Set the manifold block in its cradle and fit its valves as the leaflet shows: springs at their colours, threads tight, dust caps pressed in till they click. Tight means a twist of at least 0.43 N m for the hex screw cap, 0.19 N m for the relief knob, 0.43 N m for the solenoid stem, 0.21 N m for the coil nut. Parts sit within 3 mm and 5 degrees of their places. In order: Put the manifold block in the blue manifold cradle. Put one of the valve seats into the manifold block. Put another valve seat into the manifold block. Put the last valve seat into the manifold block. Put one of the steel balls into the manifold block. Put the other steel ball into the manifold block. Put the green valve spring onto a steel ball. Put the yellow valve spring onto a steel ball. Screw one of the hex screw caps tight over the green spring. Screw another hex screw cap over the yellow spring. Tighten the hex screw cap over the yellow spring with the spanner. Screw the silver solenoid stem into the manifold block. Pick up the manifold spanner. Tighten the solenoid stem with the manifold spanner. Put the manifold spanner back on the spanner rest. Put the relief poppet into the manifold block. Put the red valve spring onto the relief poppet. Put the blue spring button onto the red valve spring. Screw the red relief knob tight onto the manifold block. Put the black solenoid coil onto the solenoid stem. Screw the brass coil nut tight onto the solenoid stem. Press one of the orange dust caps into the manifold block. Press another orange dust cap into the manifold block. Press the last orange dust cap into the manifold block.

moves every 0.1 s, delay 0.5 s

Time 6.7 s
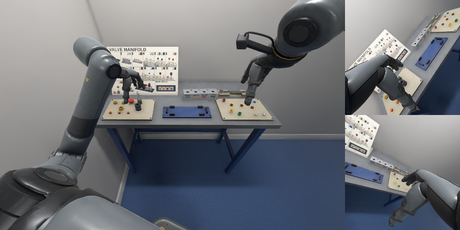C545 R558555334500600501537499593096t517487622i529606624m506607625r482607621e615538257 L459582366500600499463499407096t517513622i529394623m506393625r482393621e414601298 E522545

hold
B501500496
B504500485
B508500470
R503501500 L503500501 B511500454
B514499442
B516499433
L502499500 B518499429
B519499427
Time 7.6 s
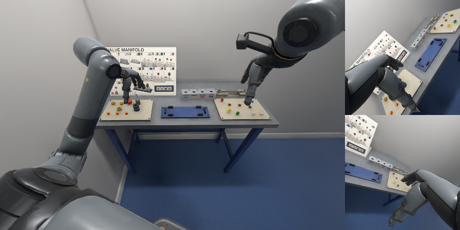C545 R558555334501600501537499593096t517487622i529606624m506607625r482607621e616538258 L459582366500600499463499407096t517513622i529394623m506393625r482393621e415601298 E522545

R500499500 L500500500 B519499427
B517499430
B516499437
B513499447
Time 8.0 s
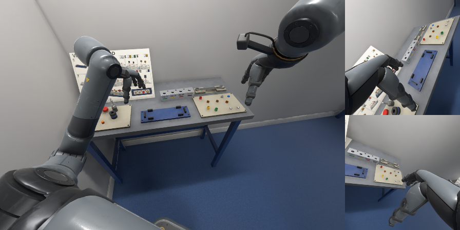C545 R559555334500600501537499593096t517487622i529606624m506607625r482607621e614538259 L459582366500600499463499407096t517513622i529394623m506393625r482393621e412601295 E522545

B510499460
L497500499 B507499475
R497499499 B504500490
R497500500 L497500499 B503500504
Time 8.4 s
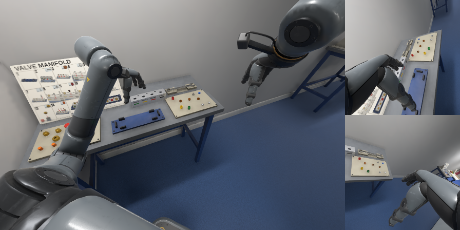C545 R559555334500600500537499593096t517487622i529606624m506607625r482607621e614538259 L459582366500600499463499407096t517513622i529394623m506393625r482393621e412601295 E522545

B505500515
B510500526
R499500502 B514500536
L499501502 B518500545
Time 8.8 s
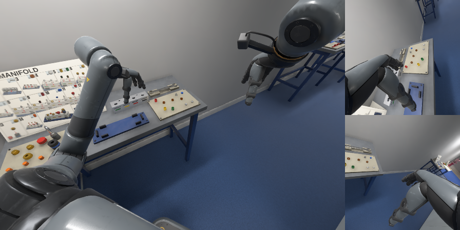C545 R559555334500600501537499593096t517487622i529606624m506607625r482607621e615538257 L459582366500600499463499407096t517513622i529394623m506393625r482393621e414601298 E522545

B522501554
B526501562
R498500501 B528502569
B530502574
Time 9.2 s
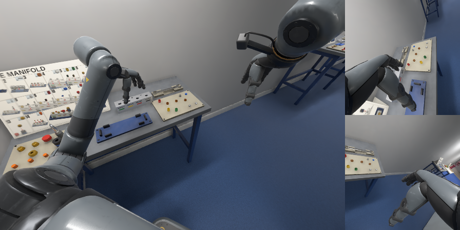C545 R558555334500600501537499593096t517487622i529606624m506607625r482607621e615538256 L459582366500600499463499407096t517513622i529394623m506393625r482393621e415601299 E522545

L499500500 B533502578
B534502579
B534503582
B534503583
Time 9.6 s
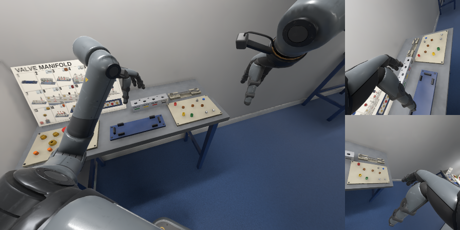C545 R558555334500600501537499593096t517487622i529606624m506607625r482607621e615538254 L458582366500600499463499407096t517513622i529394623m506393625r482393621e415601298 E522545

B533503580
B532503575
B530502571
B528502564
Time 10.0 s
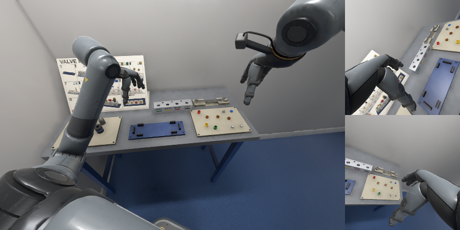C545 R558555335500600501537499593096t517487622i529606624m506607625r482607621e615537252 L458582366500600499463499407096t517513622i529394623m506393625r482393621e415601298 E522545

B525502558
B522502551
L500500499 B518501541
R501499498 B514501531
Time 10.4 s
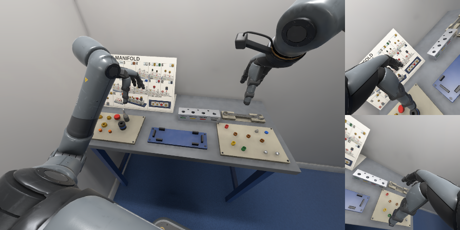C545 R558555335500600501537499593096t517487622i529606623m506607625r482607621e615537253 L458582366500600499463499407096t517513622i529394623m506393625r482393621e415601298 E522545

B509501522
B505501512
L502499499
R501500498
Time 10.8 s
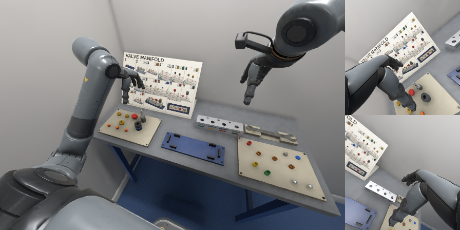C545 R558555334500600500537499593096t517487622i529606623m506607625r482607621e615537255 L458582365500600499463499407096t517513622i529394623m506393625r482393621e415601297 E522545

R501500499
hold
hold
hold
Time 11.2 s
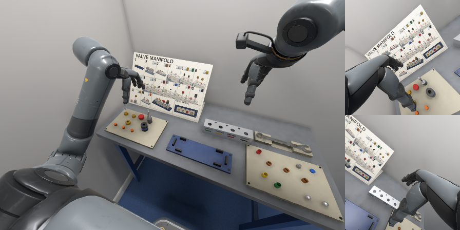C545 R558555334500600501537499593096t517487622i529606623m506607625r482607621e615537257 L458582365500600499463499407096t517513622i529394623m506393625r482393621e414601297 E522545

B500500500
R497501499500500502500
R492504499500500506500
R487506498500500510500e502504498
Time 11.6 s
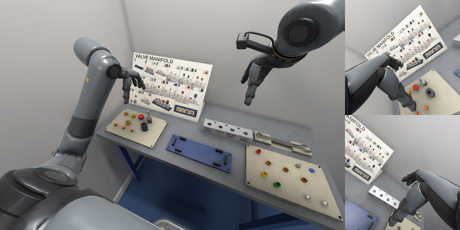C545 R558555334500600501537499593096t517487622i529606623m506607625r482607621e615538258 L459582366500600499463499407096t517513622i529394623m506393625r482393621e414601298 E522545

R481507497499501514500e503505497
R475508495498502519500e503507497
R469508493497503524500e504507495
R465506491496504528500e505510494
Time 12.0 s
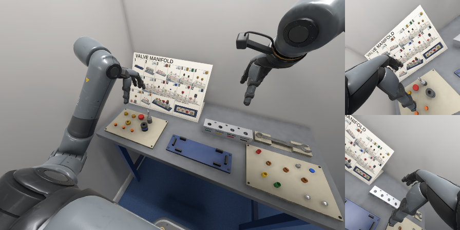C545 R557556334498600501537500593096t517487622i529606623m506607625r482607621e615538258 L459582366500600499463499407096t517513622i529394623m506393625r482393621e414601298 E522545

R462502489493506532500e505514495
R459497487490509537500e505514494
R459491486486511542500e506514491
R461483486482514545500e506517491
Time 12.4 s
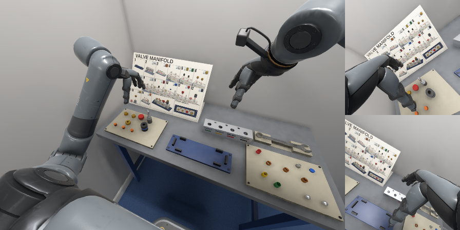C545 R549558333479598499537509592096t517487622i529606623m506607625r482607621e616540257 L459582366500600499463499407096t517513622i529394623m506393625r482393621e414601298 E522545

R466475488477517548500e506518490
R474469492471519551500e506517488
R485465499465521554500e506519486
R496463508460522555500e505521487
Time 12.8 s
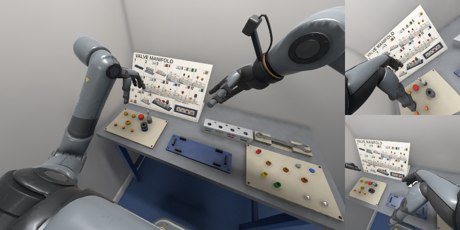C545 R531559328437577495535535587096t517487622i529606623m506607625r482607621e618545255 L459582366500600499463499407096t517513622i529394623m506393625r482393621e414601298 E522545

R510466517454523556500e505520485
R523473527449523558500e504519485
R535485534445523559500e503520485
R545501538442523560500e503522483
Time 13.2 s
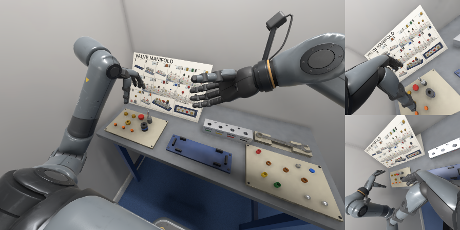C545 R515547323401516499513579561096t517487622i529606623m506607625r482607621e620551251 L459582366500600499463499407096t517513622i529394623m506393625r482393621e414601298 E522545

R551518539440523561500e503520482
R553538536439523561500
R551556529439524560500
R546569520441526559500
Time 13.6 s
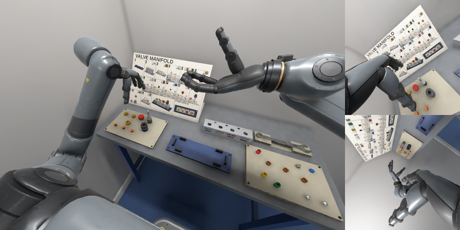C545 R521529334432450553441581500096t517487622i529606623m506607625r482607621e622559245 L459582366500600499463499407096t517513622i529394623m506393625r482393621e414601298 E522545

R538573509445527554500
R529568500452527546500e498513492
R521556494460527537500
R514542491467527528500
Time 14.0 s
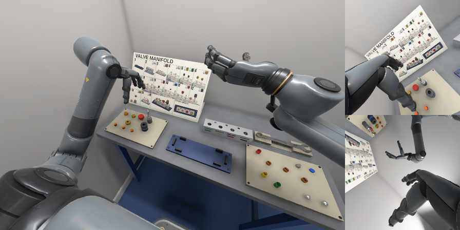C545 R542537350487480597401505488096t517487622i529606623m506607625r482607621e623566238 L459582366500600499463499407096t517513622i529394623m506393625r482393621e414601298 E522545

R510529490473525521500
R508520490478523516500e493510512
R507515489481521512500e492511513
R506512487482520509500e492509514
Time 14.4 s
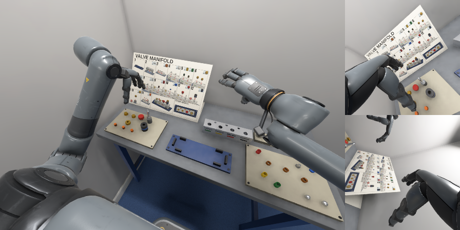C545 R559569355507559581431444547096t517487622i529606623m506607625r482607621e622573233 L459582366500600499463499407096t517513622i529394623m506393625r482393621e414601298 E522545

R505508486484519507500e493507513
R504506486486517505500e493506513
R504505486487516504500e493506512
R503504486489514503500e493505511
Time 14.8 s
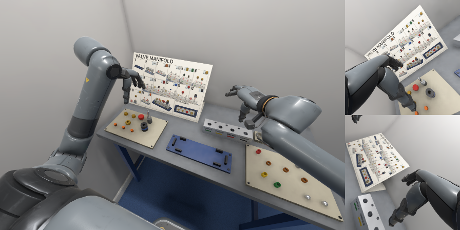C545 R565586349504590543480458589096t517487622i529606623m506607625r482607621e620578236 L459582366500600499463499407096t517513622i529394623m506393625r482393621e414601298 E522545

R503502486490512502500e494504509
R502502487491511502500e495503508
R502501489492509501500e496502507
R502501490494507500500e496502506
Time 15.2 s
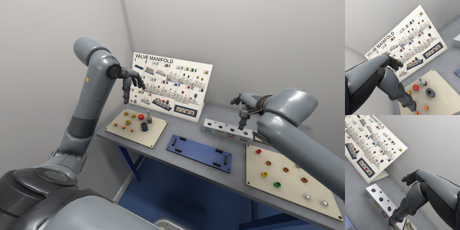C545 R567590342502598521509479597096t517487622i529606623m506607625r482607621e617581241 L459582366500600499463499407096t517513622i529394623m506393625r482393621e414601298 E522545

R501500492496506500500e497502505
R500500494497504501500e498501504
R500500497498502500500e499500502
R500500499e499500501
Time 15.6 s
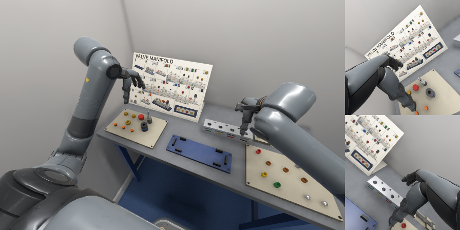C545 R568592336500600507527494596096t517487622i529606623m506607625r482607621e615583244 L459582366500600499463499407096t517513622i529394623m506393625r482393621e414601298 E522545

hold
hold
hold
R498508504t500504501i500496501m500495500r500495500
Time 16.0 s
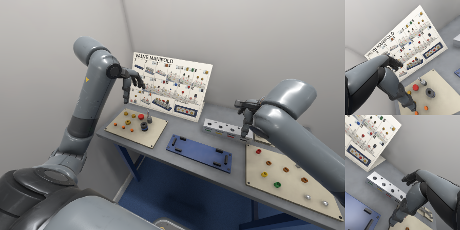C545 R568591333500600501534499594096t517487622i529606623m506607625r482607621e614584246 L459582366500600499463499407096t517513622i529394623m506393625r482393621e414601298 E522545

R495517509t500510502i499490501m500489500r501489500
R494526517499499500500t500510501i499488501m500488500r501488500
R495532522i500495500m500490500r501490500
R499534526t500504500i500495500m500495500r500495500
R503532527t500501500i500499500m500499500
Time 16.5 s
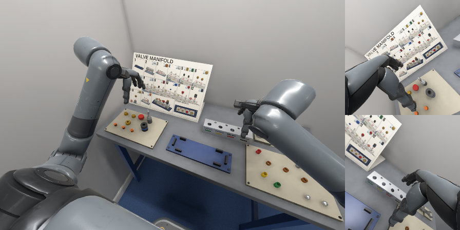C545 R568592332500600500535500594096t517487622i529606623m506607625r482607621e613584246 L459582366500600499463499407096t517513622i529394623m506393625r482393621e414601298 E522545

R506525523t500513501i499493500m500497500
R506517516t500503500i500499500m500499500
R504509509t500509500i500496500m500497500
Rt500496499i500502500m500501500
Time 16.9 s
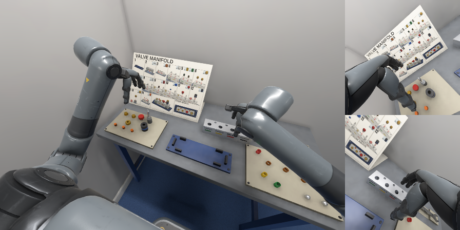C545 R566602339500600499534501594080t517498624i528594625m506594625r483594621e610587249 L459582366500600499463499407096t517513622i529394623m506393625r482393621e414601298 E522545

Rm500501500
Ri500502500m500501500
hold
hold
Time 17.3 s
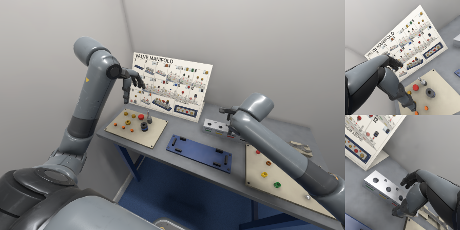C545 R568612348500600499534501594069t517505624i527590625m506591625r483592621e607589251 L459582366500600499463499407096t517513622i529394623m506393625r482393621e414601298 E522545

R501505504
R503511509
R504517511
R503520510
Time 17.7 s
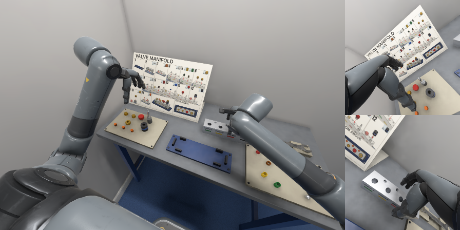C545 R569614350500600499534500594072t517503623i528591625m506591625r483592621e607589252 L459582366500600499463499407096t517513622i529394623m506393625r482393621e414601298 E522545

R502521506
R501520502
R500519499
R500516499e501503496
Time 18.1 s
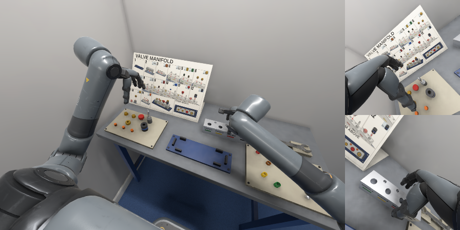C545 R569616352500600499534501594072t517502623i528591625m506591625r483592621e607590252 L459582366500600499463499407096t517513622i529394623m506393625r482393621e414601298 E522545

R500509500
hold
hold
hold
